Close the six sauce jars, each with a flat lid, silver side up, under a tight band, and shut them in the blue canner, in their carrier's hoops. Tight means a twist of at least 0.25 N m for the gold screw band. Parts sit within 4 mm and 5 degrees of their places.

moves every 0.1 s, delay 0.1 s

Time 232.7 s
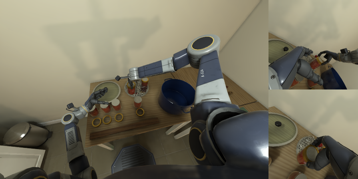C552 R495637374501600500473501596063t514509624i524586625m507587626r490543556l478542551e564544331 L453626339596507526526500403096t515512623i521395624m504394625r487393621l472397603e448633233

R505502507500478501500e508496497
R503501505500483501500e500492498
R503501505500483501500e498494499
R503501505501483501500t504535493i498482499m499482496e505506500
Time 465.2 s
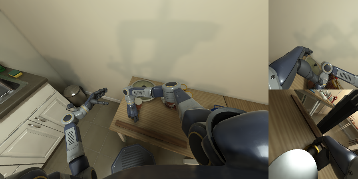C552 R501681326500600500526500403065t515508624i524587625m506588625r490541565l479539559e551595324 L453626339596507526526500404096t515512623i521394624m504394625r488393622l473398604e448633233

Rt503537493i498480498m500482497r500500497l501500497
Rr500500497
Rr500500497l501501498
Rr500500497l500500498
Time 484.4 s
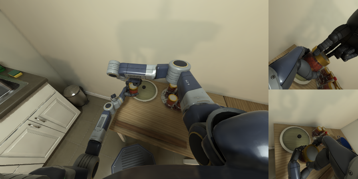C552 R499624359500600500592500538063t515508624i524586625m506587625r490543556l478541551e550569333 L504638360597507522522500403052t516488624i521421625m504421625r488419622l472413609e446632246

R501498500500537500500e476479500
R501498499499522500500
hold
Lt500488499m500502500r501503500l500501500
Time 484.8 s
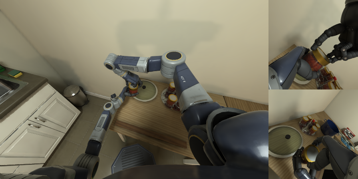C553 R499623360500600500600500495063t511508624i524586625m507587625r490543556l478541551e542559333 L504637360597507522522500402051t517487624i521421625m504422625r488419622l472413609e446632246

Rt509537493i497482499
R501500498t507528496i498486499m500487498
Rt502510500i499495500m500495500
Rt499499500i500501500m500501500
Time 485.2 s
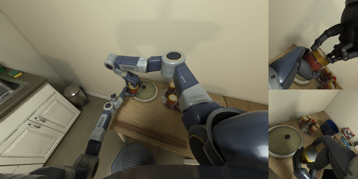C552 R499624360500600500600500495064t512507624i524586626m507587625r490543556l478541551e542559333 L504638360597507522522500402051t516487624i521421625m504422625r488420622l472413609e446632246

Rt499499500i500502500m500502500 L499499499
Rt500498500i500504500m500504500
Rt500498500i500505500m500505500
Rt502489500i500511500m500511500r500498503l500500503
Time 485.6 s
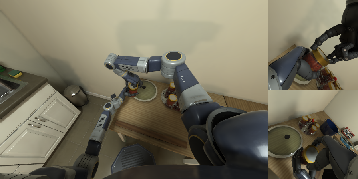C552 R499624360500600500600500494071t511503624i524589626m507590625r490543556l478541551e541559333 L504638360597507522523500403050t516487624i521421625m504422625r488420622l472413609e446632246

Rt504487500r500498506l500499503
Rt504492500i500505500m500504500r500499504l501498506
Rt502500500r500500502l500499503
Rt501504501r500500502l500500503
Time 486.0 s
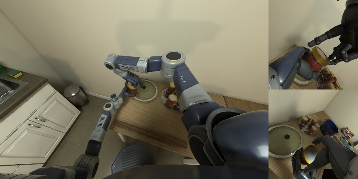C552 R499624360500600500600500494092t515492624i524598626m507599626r490541561l479540556e541559333 L504638360597506523523500403050t516487624i520421625m504422625r488420622l472413609e446632246

Rt500503500l500500502
Rr500500502 Lt500488499r500503499l501502500
R500499499500495500500r500500502e498492501
R500499499500489500500r500500502l501500501e498483500
R500499498501480500500r500500502e502480500
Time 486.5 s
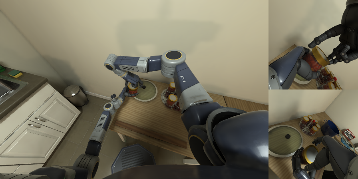C553 R499624360500600500600500502087t515496624i524598626m507598626r490541564l478540558e541556333 L504638360597506523523500403050t515487624i520421625m504422625r488420621l473414609e446632246

R500500497500470500500
R500499498500460500500r500499501l500499501e518482499
R501499499500452500500
R501499498500449500500e532482497
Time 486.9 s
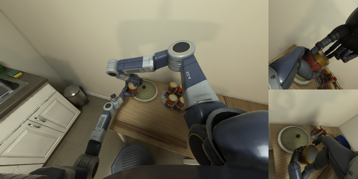C552 R499623360500600500587500549087t515496624i524598626m507598626r490541565l479539559e546549333 L504637360597506522523500403050t515487624i520421625m504422625r488420621l473414609e446632246

R500499498500449500500
R500500497500454500500e536487494
R500500497500460501500
R500499498500467501500e529490491
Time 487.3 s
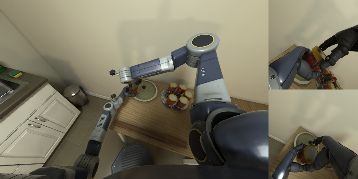C552 R499624359500600500531500595087t515496624i524598626m507598626r490540566l479539560e561543331 L504638360597506523523500403050t515487624i520421625m504422625r488420621l473414609e446632246

R500499498500475500500 Lt502487499m500502499l500502501
R500498499501483500500
R500499499501490501500
R500499499500495501500 Ll500501500
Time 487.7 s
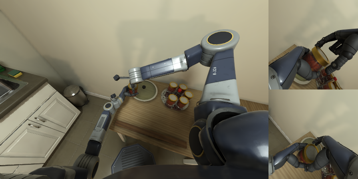C552 R499623359500600500497500600087t515496624i524598626m507598626r490540566l479539560e571539328 L504637360597507522523500403050t516487624i520421625m504423625r488420621l472414609e446632246

hold
R499499499500500500500
hold
hold
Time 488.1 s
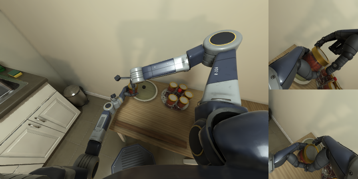C552 R499624359500600500494500600087t515496624i524598626m507598626r490540566l479539560e573539327 L504637360597506523523500403050t516487624i520421625m504422625r488420621l472414609e446632246

hold
Rt500509500i499493500m499492500 Lt502478497i500512499m500504499r500504500l500502500
Rt500512500i499489500m499489500 Lt502468493i500518497m500507498r500505500
Rt500512500m500489500 Lt502468493l500503501
Rt500511500i500491500m500488500 Lt502467492i500520496m501510498r500506499l501503501
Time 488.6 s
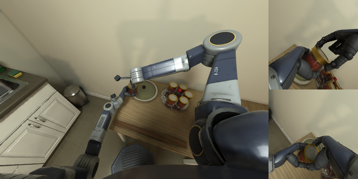C552 R499624359500600500494500600069t515505624i523590626m506590626r490540566l479539560e572539327 L504637360597506522523500403048t516485624i520422625m503423625r488420622l472414609e446632246

Rt500505500i500499500m500498499 Li500520497
Rt501518499i500493500m500493499r500500498l500501498 Li500519497l501503500
Rt502531496i499487500m500487498r500500497l501500497
Rt502534494i499484499m500484497l501500497
R500499499t502535493i498481498m500481496r500500497l501501497
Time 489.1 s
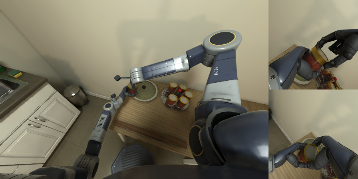C552 R499624359500600500494500600064t515509624i524589626m506587625r490540564l479539558e572539327 L504637360597506523523500403047t516485623i520422625m504424625r488421621l472415609e446632246

Rr500500497l501500497 Lr500506499l500504501
Rl500500498
Rr500500497l500500498
R500499498500508500500
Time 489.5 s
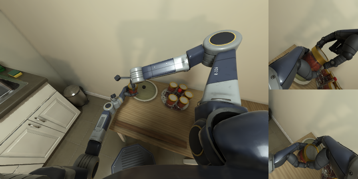C552 R499624359500600500494500600063t515509625i524588625m506587625r491540560l479539555e573539327 L504637360597506523523500403047t516485623i520422625m504424625r487421621l472415609e446632246

R500499498500521500500t502535493r500501497l500501498e480503507
R499500498501532500500
R499500497501537499500t507535493l500501498e465510510
R499499497500530499500t511535493r499501499
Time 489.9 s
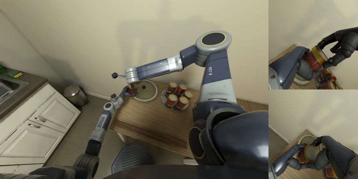C552 R499624359499600500522500598062t509510624i525587625m507587625r491541557l479540552e565541330 L504638360597507522522500402046t516485623i520422625m504424625r487421621l472415609e446632247

R500499498500515499500t513535493l500501499 Lm500506498r501506499
hold
Rt515535493m498482497r500502499 Lt501471494m500505498l501504501
R501499499500502500500
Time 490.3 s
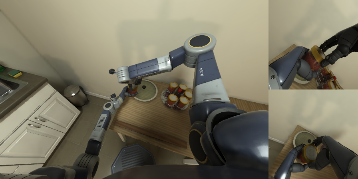C552 R499624358500600500546500589061t508510624i526587625m507586625r490542556l478541551e559543331 L504637360598507521521500402042t516482623i520424624m504427625r488423621l472415609e446632247

Rt516535493 Lt500485498i500509499m500502499r500503500l501502500
R500499499 Lt500499500i500500501m500500501r500499500l500501500
Rt516536493i495482499 Lt500501500i500499500m500498500r500498500l500499500
Lt501501500i500498500m500496500r500496500l500500501
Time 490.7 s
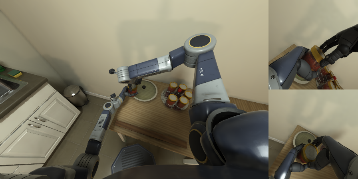C552 R499624358500600499546501589062t513509624i526587625m506585625r490543556l478542551e559543331 L504637360598507521521500402044t515484623i520423625m504427624r488424621l472414609e446632247

Rt506537492m500486497 Lt501501500i500498500m500496500r500496500l500495500
Rt500537492m500488497 Lt500507500i500493500m500489500r500492500
Lt499518501i500484500m500482500r500485500l500490496
Rt497536492m501488497 Lt499523501i501475499m500476501r500480500l500488494
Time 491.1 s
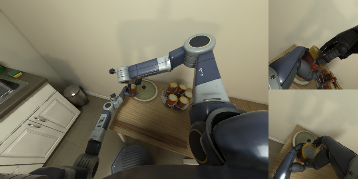C552 R499624358500600499547501588061t523509625i522588625m504583625r490543556l478541551e559543331 L503637360597506522522500402054t516488623i520418625m504421625r488418621l472408608e446632247

Lt500518499i501482499m500480500r500480500l501488494
Rt496535492i500480498 Li500494500m500488500l500493496
Li500499500l500498499
hold
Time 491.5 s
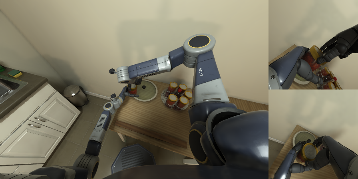C552 R499624358500600500548500588061t520510625i523588625m504584625r490543556l478542551e558543331 L504637360597507522523500403096t516511623i521395624m504396625r488394622l472395602e446632246

Rt499535493m502485498
hold
hold
hold
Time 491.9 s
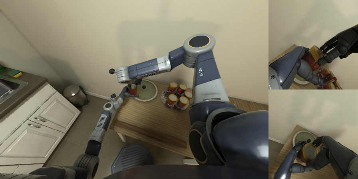C552 R499624358500600500548500588062t517510625i524588625m506585625r490543556l478541551e558543332 L504637360597507523523500403096t516512623i521394624m504394625r488393622l472395602e446632246

hold
hold
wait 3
Rt500535493m501485497
hold
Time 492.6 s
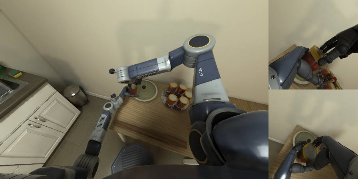C552 R499624358500600500548500588062t516510625i524588625m506585625r490543556l478541551e558543332 L504637360597507522523500403096t516512623i521394624m504394625r488393622l472395602e446632246

hold
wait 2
Rt503535493i497481499
hold
hold
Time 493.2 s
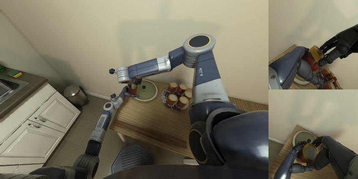C552 R499624358500600500548500588062t514509624i524588625m506585625r490543556l478542551e558543332 L504637360597507522523500403096t516512623i521394624m504394625r488393622l472395602e446632246

hold
hold
Rt504535493m500484497
hold
hold
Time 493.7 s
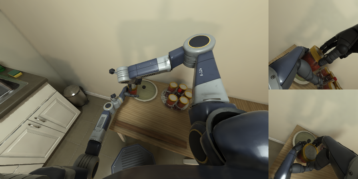C552 R499624358500600500548500588062t514509625i524588625m506585625r490543556l478541551e558543332 L504637360597507522523500403096t516512623i521394624m504394625r488393622l472395602e446632246

hold
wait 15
L497499498
L492499496
L484498495
